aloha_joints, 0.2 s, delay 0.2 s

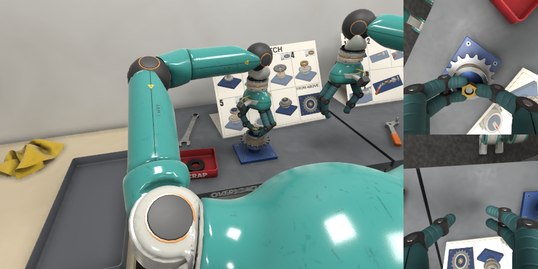R joints 133 91 -77 112 115 -101 -36, 444 -278 144, 0 0 -100, 0 100 0, 48, tips 0 -33 145, 12 32 147, -12 32 147. L joints 140 37 -88 86 -66 86 109, 487 -44 81, 0 0 -100, 84 54 0, 9, tips 0 14 129, 12 -13 130, -12 -12 130. Torso joints 355. Base. Camera -152 200 515, 83 -10 -54, -16 -98 -7
[2.438, 0.647, -1.538, 1.496, -1.159, 1.493, 1.900, 0.07, 0.000, 0.014, 0.129, 0.012, -0.013, 0.130, -0.012, -0.012, 0.130, 2.318, 1.582, -1.353, 1.958, 2.000, -1.757, -0.636, 0.38, 0.000, -0.033, 0.145, 0.012, 0.032, 0.147, -0.012, 0.032, 0.147, 0.355, 0.000, 0.000, 0.000]

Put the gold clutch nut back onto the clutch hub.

[2.373, 0.633, -1.452, 1.489, -1.230, 1.552, 1.038, 0.00, 0.000, 0.009, 0.127, 0.012, -0.009, 0.128, -0.012, -0.008, 0.128, 2.315, 1.580, -1.354, 1.957, 1.998, -1.754, -0.636, 0.39, 0.000, -0.034, 0.146, 0.012, 0.033, 0.147, -0.012, 0.032, 0.147, 0.356, 0.000, 0.000, 0.000]
